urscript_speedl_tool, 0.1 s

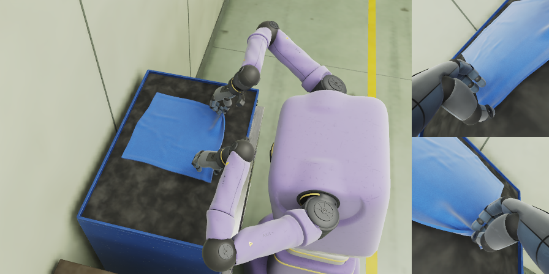R 66 1120 970, 10 99 -3, -93 11 34, 0, tips 18 35 104, 26 50 106, 7 50 106. L 13 1123 719, -5 100 2, 94 5 -34, 39, tips 17 -13 106, 26 -67 107, 7 -67 107. Camera 1160, 0 80 60, 100 0 0

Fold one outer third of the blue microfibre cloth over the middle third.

speedl(in_tool([0.000, 0.000, 0.000, 0.00, 0.00, 0.00]), a=5) # right
rq_move(254) # right
set_thumb([0.000, 0.000, 0.000]) # right
set_index([0.000, 0.000, 0.000]) # right
set_middle([0.000, 0.000, 0.000]) # right
speedl(in_tool([0.000, 0.000, 0.000, 0.00, 0.00, 0.00]), a=5) # left
rq_move(116) # left
set_thumb([0.000, 0.000, 0.000]) # left
set_index([0.000, 0.000, 0.000]) # left
set_middle([0.000, 0.000, 0.000]) # left
